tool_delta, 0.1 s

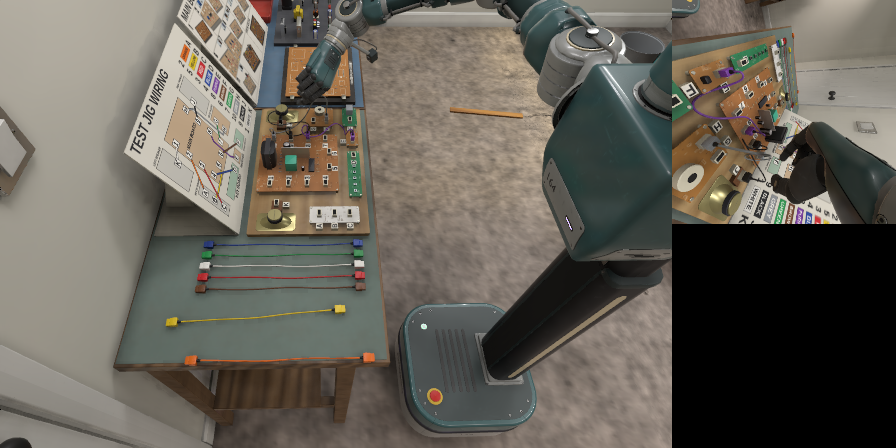R -77 648 842, -71 70 -1, 2 0 -100, 12, tips 15 28 124, 15 65 126, 7 44 75, -10 40 66, -21 39 60. Base. Camera 1550, 1 82 57, 100 -1 0

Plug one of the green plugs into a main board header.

R501504475500504500499t500500500i500501500m500500500r500500500l500500500 B500500500
